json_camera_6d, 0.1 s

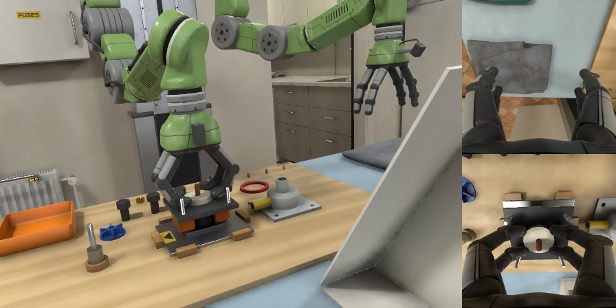R -54 77 574, 9 96 25, 91 -18 38, 32, tips 18 -25 130, 18 23 131, -18 24 131, -18 -24 131. L 376 -119 833, 9 96 25, -91 18 -38, 126, tips 18 74 147, 18 -74 147, -18 -74 147, -18 74 147. Base. Camera 280, -9 -96 -25
{"right": {"position": [-0.054, 0.077, 0.574], "rotation": [-0.407, -0.192, 0.893, 0.909, -0.182, 0.375], "gripper": 0.032, "thumb": [0.018, -0.025, 0.130], "index": [0.018, 0.023, 0.131], "middle": [-0.018, 0.024, 0.131], "ring": [-0.018, -0.024, 0.131]}, "left": {"position": [0.376, -0.119, 0.833], "rotation": [0.408, 0.195, -0.892, -0.908, 0.182, -0.376], "gripper": 0.126, "thumb": [0.018, 0.074, 0.147], "index": [0.018, -0.074, 0.147], "middle": [-0.018, -0.074, 0.147], "ring": [-0.018, 0.074, 0.147]}, "base": [0.000, 0.000, 0.000]}

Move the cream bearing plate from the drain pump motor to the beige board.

{"right": {"position": [-0.055, 0.072, 0.573], "rotation": [-0.407, -0.192, 0.893, 0.909, -0.181, 0.375], "gripper": 0.017, "thumb": [0.018, -0.013, 0.125], "index": [0.018, 0.003, 0.121], "middle": [-0.018, 0.004, 0.121], "ring": [-0.018, -0.004, 0.121]}, "left": {"position": [0.376, -0.119, 0.833], "rotation": [0.408, 0.195, -0.892, -0.908, 0.182, -0.376], "gripper": 0.126, "thumb": [0.018, 0.074, 0.147], "index": [0.018, -0.074, 0.147], "middle": [-0.018, -0.074, 0.147], "ring": [-0.018, 0.074, 0.147]}, "base": [0.000, 0.000, 0.000]}
